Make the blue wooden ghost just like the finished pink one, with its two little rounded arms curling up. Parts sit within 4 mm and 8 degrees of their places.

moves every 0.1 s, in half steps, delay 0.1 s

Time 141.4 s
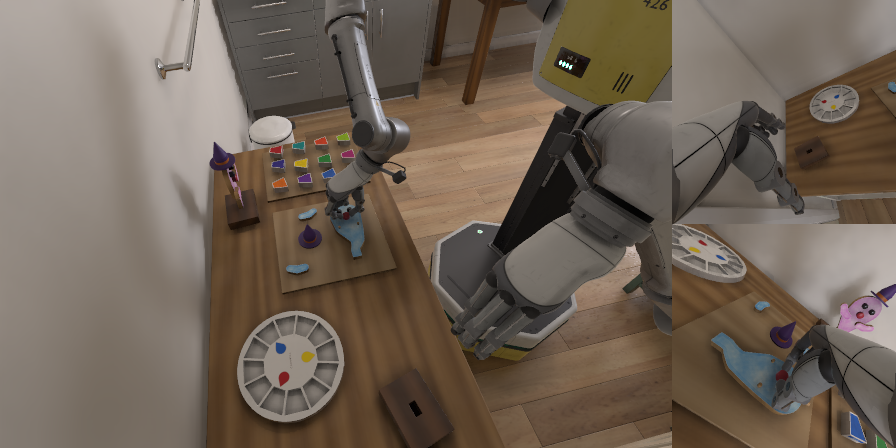C551 R496664396500600499404500474005t517536622i519567623m507548569r489546562e503552462 L546603303500600500585500553104t509510633i525388635m506387635r489387631e625618307

R501502502
R501502502
R501502502
R501502502
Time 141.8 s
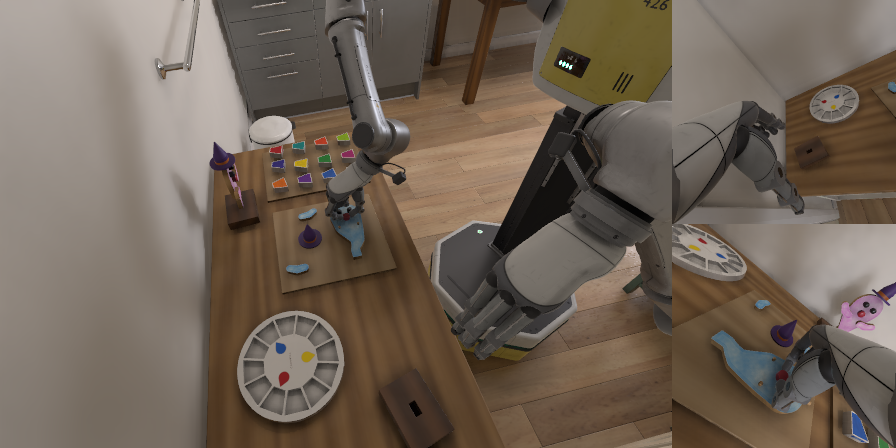C551 R496665396500600499404500474005t517536622i519567623m507548569r489546562e503552462 L546603303500600500585500553104t509510633i525388635m506387635r489387631e625618307

R501502502
R503502501
R503502501
R500502500e502502489
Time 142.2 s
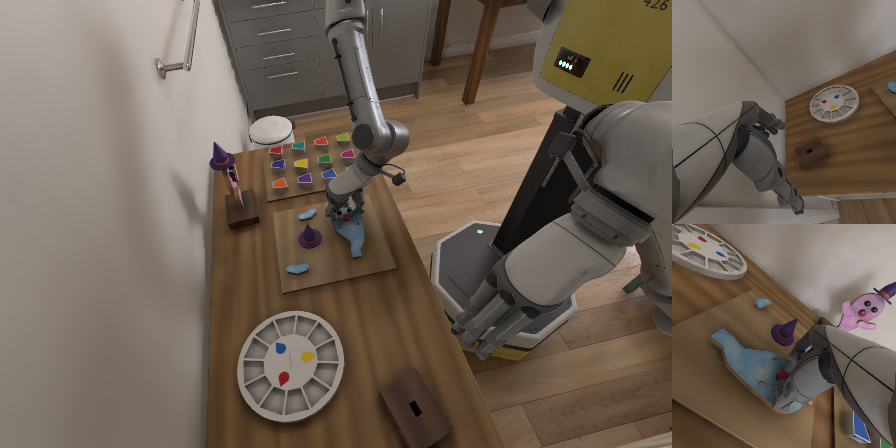C551 R496666397500600499404500474005t517536622i519567623m507548569r489546562e503553462 L546603303500600500585500553104t509510633i525388635m506387635r489387631e625618307

R500502500
Rt499505499
R501498502t499505499
Rt499505499
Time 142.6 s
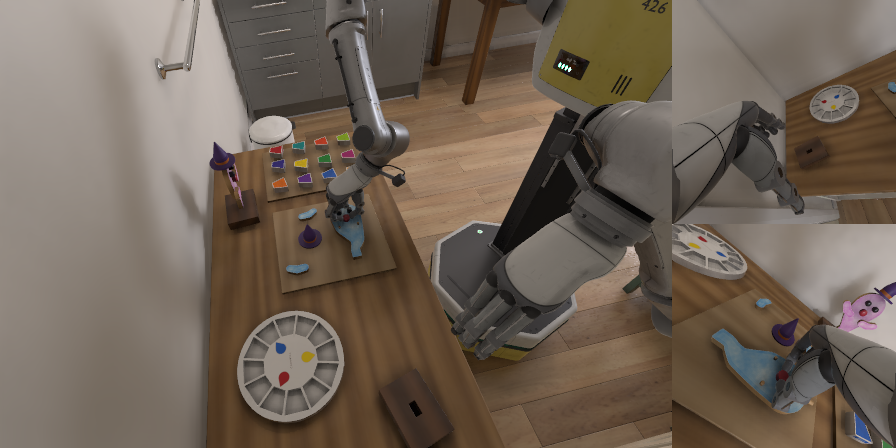C551 R496667396500600499404500474005t517536622i519567623m507548569r489546562e503553461 L546603303500600500585500553104t509510633i525388635m506387635r489387631e624618307

Rt499505499
R503500501t500505498 L503500501
Rt500505498
Rt499505499
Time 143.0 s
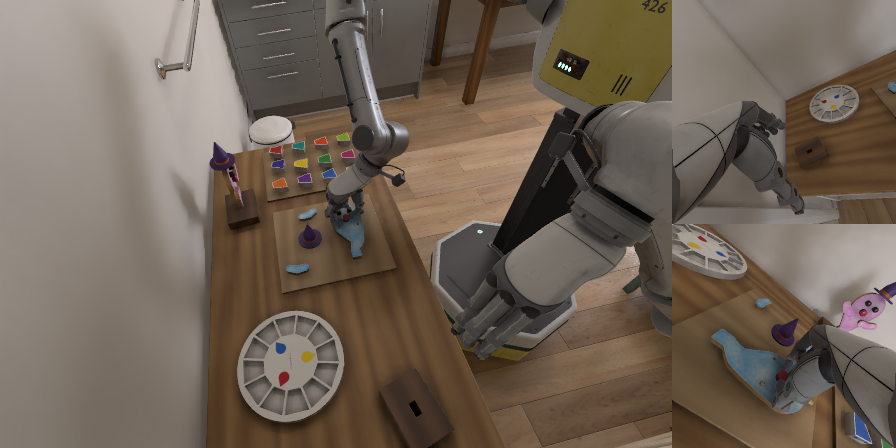C551 R496666396500600499404500474005t517536622i519567623m507548569r489546562e503553461 L546603303500600500585500553104t509510633i525388635m506387635r489387631e624618307

Rt500503499i500497499
R503498501t500501500i500499500
Rt500499500i500501500
hold
Rt500499500i500501500
Rt500499500i500501500
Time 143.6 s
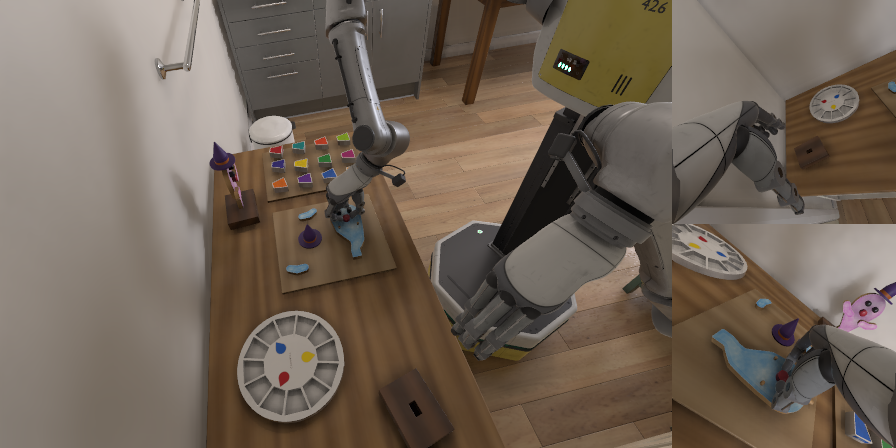C551 R496666396500600499404500474008t517534622i519568623m507548569r489546562e503553461 L546603303500600500585500553104t509510633i525388635m506387635r489387631e624618307

Rt500498500i500502500
Ri500502500
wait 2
R503498501
R503496501
R503492501
R503486501t500499500i500499500m500499504r500499503
R503484501m500499507r500499505
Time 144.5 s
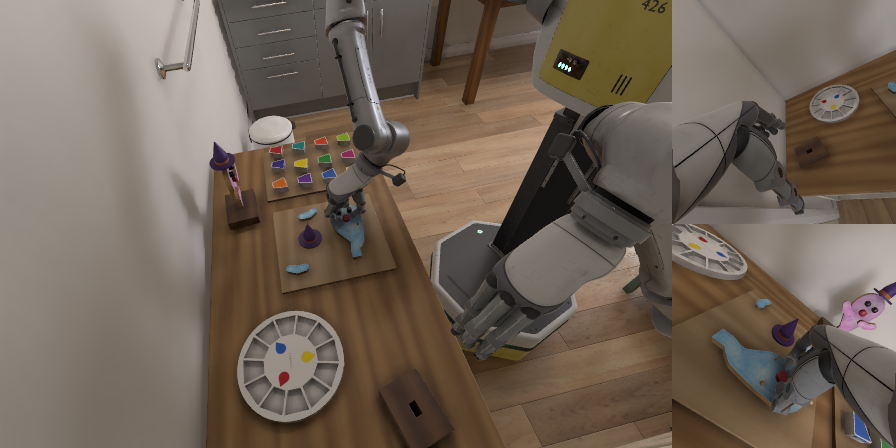C551 R496666396500600499404500474010t517533622i519570623m507548569r489546562e503552461 L546603303500600500585500553104t509510633i525388635m506387635r489387631e624618307

R501484502m500499508r500499506
R501488502m500500506r500499505
Ri499500501r500498504
Rm500500502
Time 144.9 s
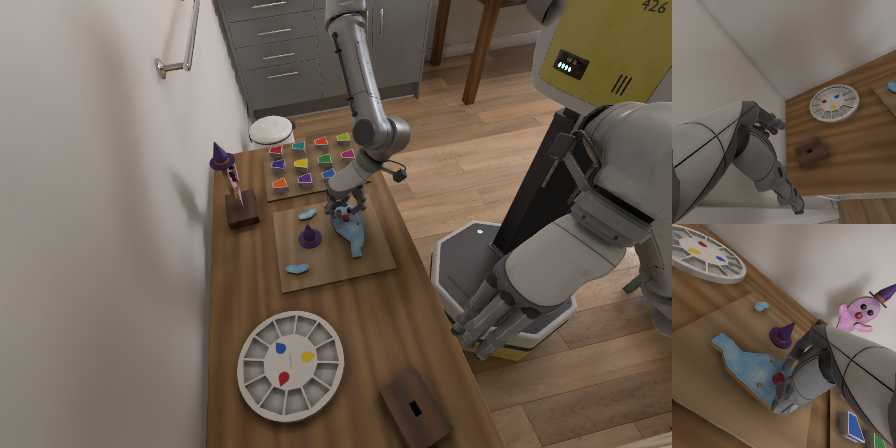C551 R496663396500600499404500474010t517532622i519569623m507547578r489545569e503550462 L546603303500600500585500553104t509510633i525388635m506387635r489387631e624618307

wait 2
Rt500503500i500497500
Rt501505500i501494500
Rt501506500i501494500
Rt501506500i501494500
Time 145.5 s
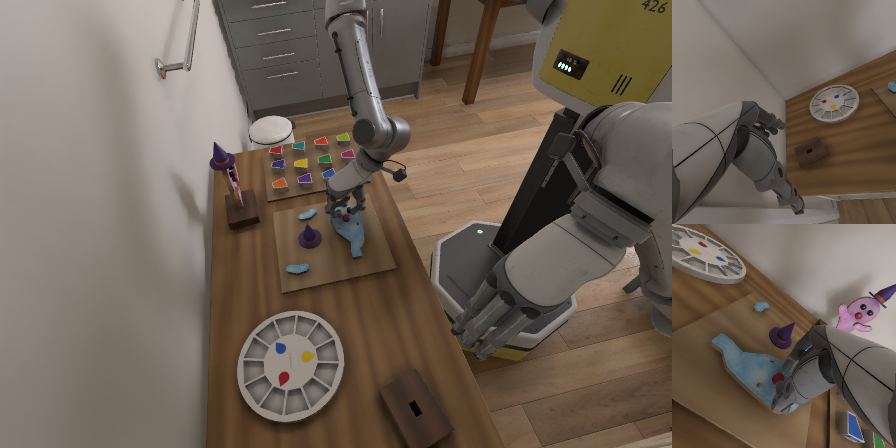C551 R496663396500600499404500474006t517534623i518567624m507547580r489543571e503550462 L546603303500600500585500553104t509510633i525388635m506387635r489387631e624618307

Rt501506500i501494500
Rt501506500i501494500
Rt501505500i500494499
Rt500502499i500497498
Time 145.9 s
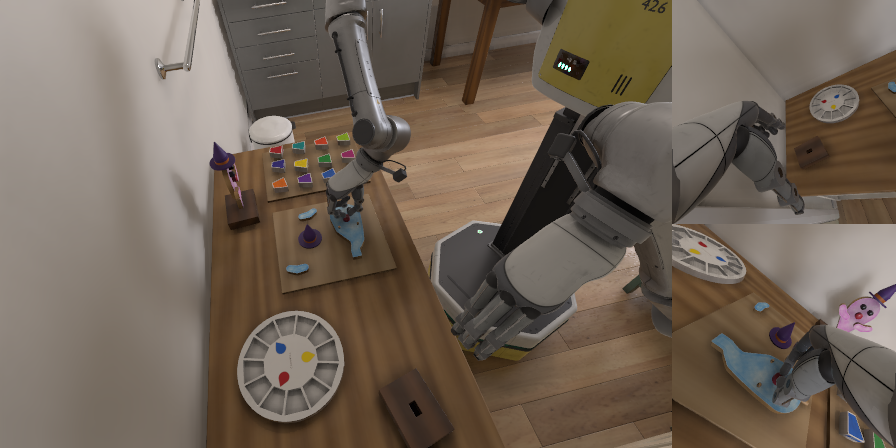C551 R496663396500600499404500474000t518542623i520560625m507547580r489543571e503550462 L546603303500600500585500553104t509510633i525388635m506387635r489387631e624618307

Rt501505498i501494497m500500499r500501499
Rt501509496i502491495m500500496r500500497
Rt501510496i502490495r500500497
Rt501510496m500500497r500500497
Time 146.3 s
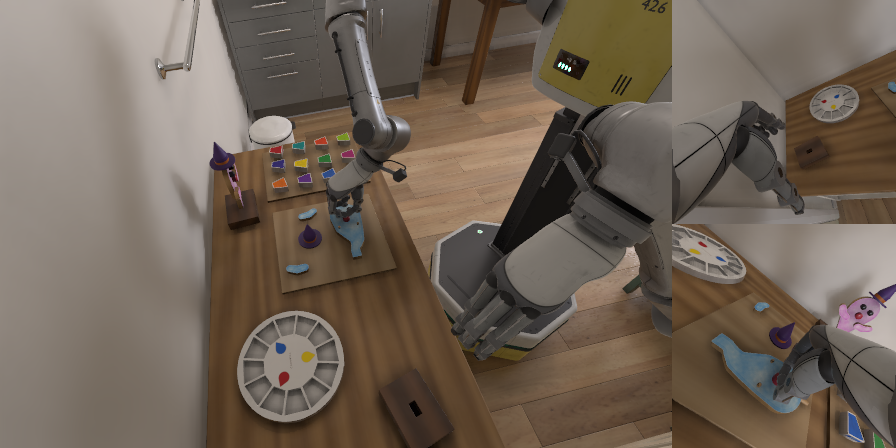C551 R496663396500600499404500474000t519545622i520556623m507547577r489543569e503550462 L546603303500600500585500553104t509510633i525388635m506387635r489387631e624618307

R501500502t501509497m500500497r500500497
Rt501509497m500500497r500500497
R503502501t501509496m500500497r500501497
Rt501509496m500500497r500501497
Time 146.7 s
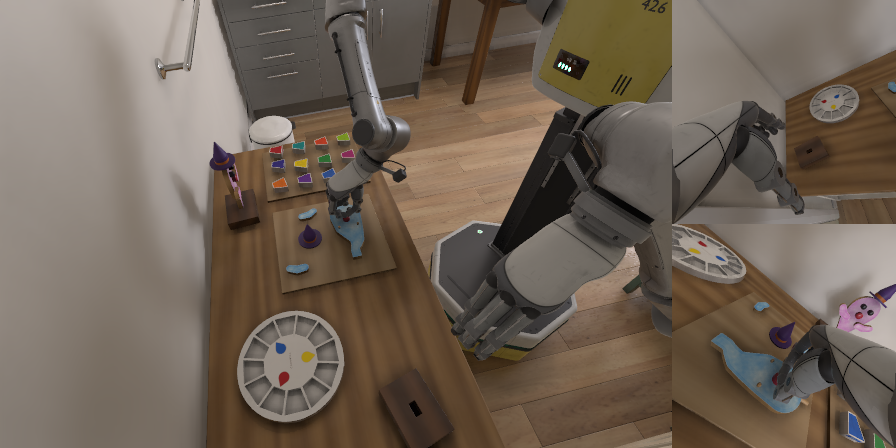C551 R496663396500600499404500474000t519545622i521556623m507547573r489544565e503550462 L546603303500600500585500553104t509510633i525388635m506387635r489387631e624618307

Rt501509496m500500497r500501497
Rt501509496m500500497
Rt501509496m500501498r500501498
Rt501509497m500501498r500501499
R501504502t501509497m500501499r500502499
